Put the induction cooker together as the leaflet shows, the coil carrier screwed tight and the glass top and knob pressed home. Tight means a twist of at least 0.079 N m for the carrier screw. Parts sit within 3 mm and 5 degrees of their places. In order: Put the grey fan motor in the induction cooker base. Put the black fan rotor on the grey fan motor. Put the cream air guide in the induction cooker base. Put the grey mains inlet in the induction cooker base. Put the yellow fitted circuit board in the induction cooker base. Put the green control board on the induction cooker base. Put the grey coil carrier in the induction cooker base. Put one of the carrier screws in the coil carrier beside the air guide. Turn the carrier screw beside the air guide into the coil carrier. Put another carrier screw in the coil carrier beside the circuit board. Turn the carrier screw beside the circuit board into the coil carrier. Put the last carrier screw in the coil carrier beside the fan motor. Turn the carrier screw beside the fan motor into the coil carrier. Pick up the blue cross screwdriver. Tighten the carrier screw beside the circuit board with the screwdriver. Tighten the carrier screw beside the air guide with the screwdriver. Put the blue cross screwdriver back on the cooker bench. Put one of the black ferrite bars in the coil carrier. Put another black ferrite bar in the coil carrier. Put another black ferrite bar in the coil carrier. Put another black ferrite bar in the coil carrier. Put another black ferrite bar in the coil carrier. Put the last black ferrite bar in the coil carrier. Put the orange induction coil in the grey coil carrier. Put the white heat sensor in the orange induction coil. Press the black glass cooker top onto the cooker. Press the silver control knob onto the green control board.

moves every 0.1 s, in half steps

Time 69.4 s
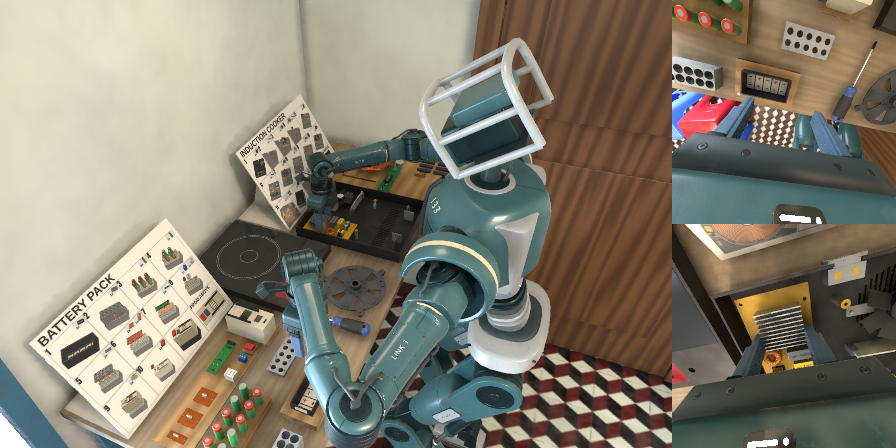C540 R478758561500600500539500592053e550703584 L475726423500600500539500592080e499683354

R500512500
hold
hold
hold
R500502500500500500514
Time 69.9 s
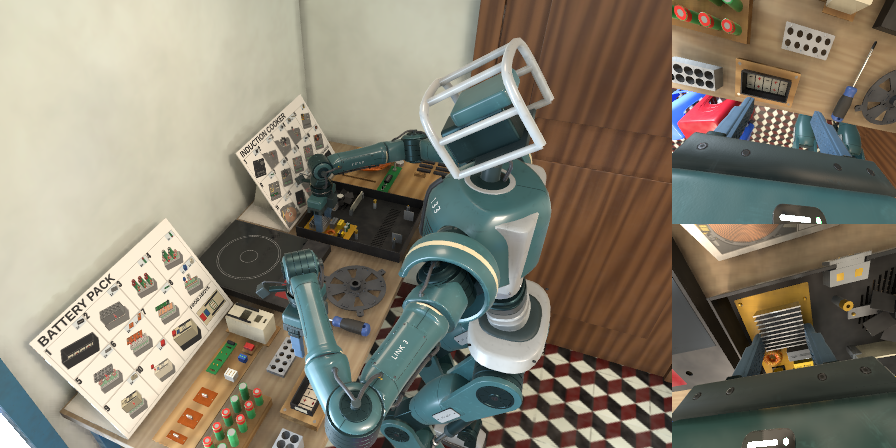C540 R477760561500600500539500592053e550704583 L475726423500600500539500592080e499683354

R500502500500500500507
hold
hold
R500500500
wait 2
R500482500
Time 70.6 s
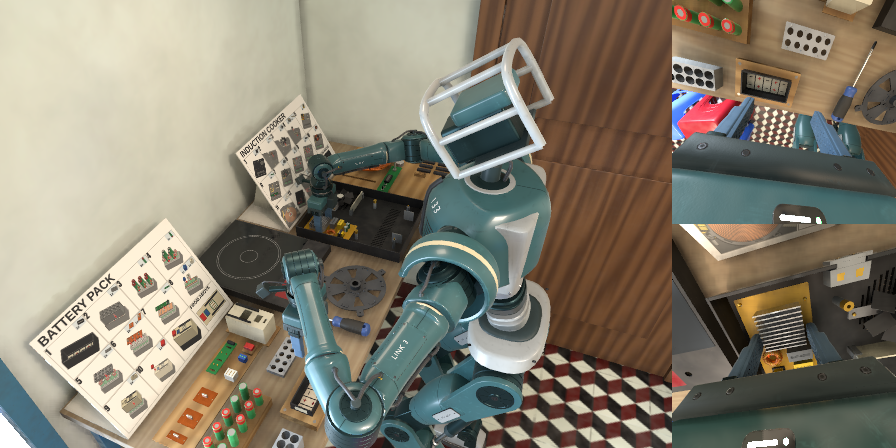C540 R477760561500600500539500592060e550704583 L475726423500600500539500592080e499683354

R502464502500498500471
R508448509500494500500
R516446519500486500500
R534458539500472500500
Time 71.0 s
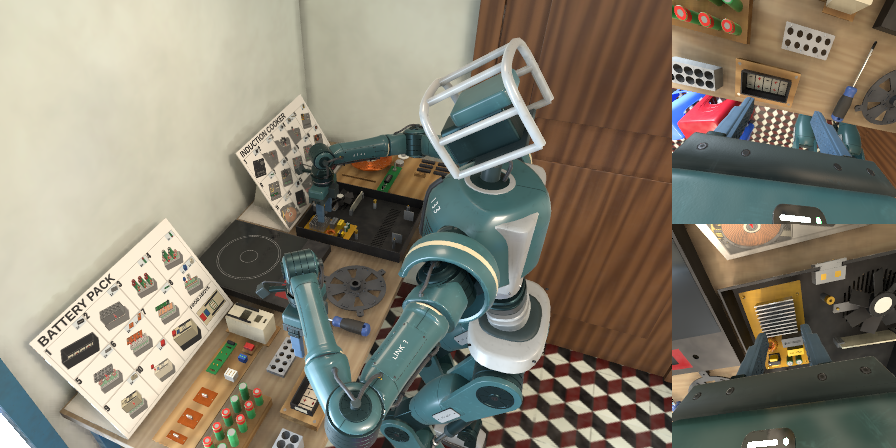C540 R479750563500600500534500594042e551700586 L475726423500600500539500592080e499683354

R551480558500460498500
R565494573500450498500
R570500579500442500500
R572502580500440500500
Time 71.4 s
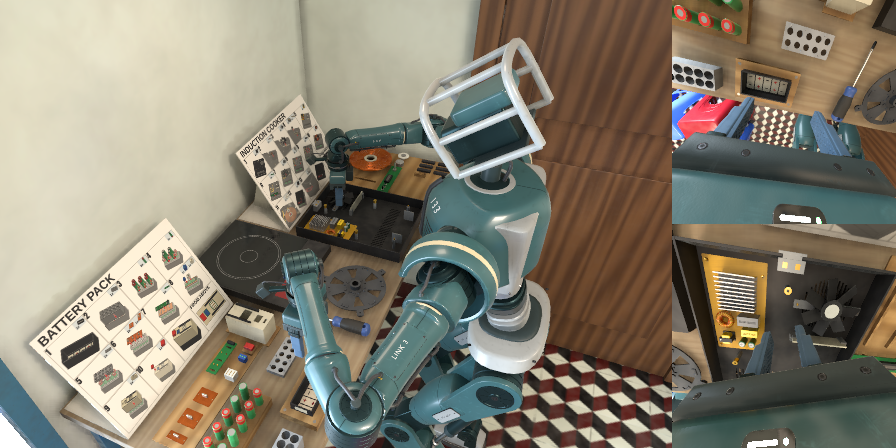C540 R492747578500600500498500600031e566696594 L475726423500600500539500592080e499683354

R574502582500440498500
R572500582500442498500
R570498583500442500500
R572500582500440500500
